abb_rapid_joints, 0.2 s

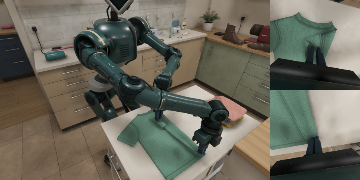R joints 80 24 -93 49 -97 80 -124, 617 -242 841, 3 -7 -100, 50 87 -5, 3. L joints 71 -11 -87 72 -109 88 -127, 387 -155 846, -1 -4 -100, 50 87 -4, 10. Torso joints 380. Base. Camera 561 -699 1402, -41 71 -57, 87 50 0
T_ROB_R: MoveAbsJ [80.4,23.8,-92.7,48.8,-96.7,79.7,-124.1], vmax, fine, tool0;
T_ROB_R: g_MoveTo 3.1;
T_ROB_L: MoveAbsJ [70.7,-11.2,-87.0,72.5,-109.3,88.4,-126.7], vmax, fine, tool0;
T_ROB_L: g_MoveTo 10.1;
Set_torso [380.0];
Set_base [0.0,0.0,0.0];

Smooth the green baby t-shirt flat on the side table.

T_ROB_R: MoveAbsJ [80.2,23.7,-92.8,48.6,-96.8,79.5,-124.2], vmax, fine, tool0;
T_ROB_R: g_MoveTo 6.5;
T_ROB_L: MoveAbsJ [70.6,-11.3,-87.1,72.3,-109.3,88.2,-126.7], vmax, fine, tool0;
Set_base [0.0,-0.1,0.0];
